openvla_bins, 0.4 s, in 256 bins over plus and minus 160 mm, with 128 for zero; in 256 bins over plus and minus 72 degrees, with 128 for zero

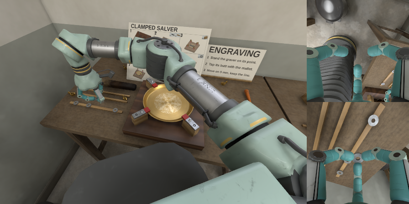R -249 -13 561, 0 65 76, -21 74 -64, 18, tips 0 -17 132, 15 8 133, -14 8 132. L -536 89 364, 0 65 76, -53 -64 55, 42, tips 0 29 133, 25 -15 132, -25 -14 133. Base. Head -17 49. Camera 1288, 0 -66 -75

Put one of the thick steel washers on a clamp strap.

128 128 127 128 128 128 5 128 128 128 128 128 128 128 128 128 128 128 128 128 128 128 75 128 128 128 128 128 128 128 128 128 128 128 128 128 128
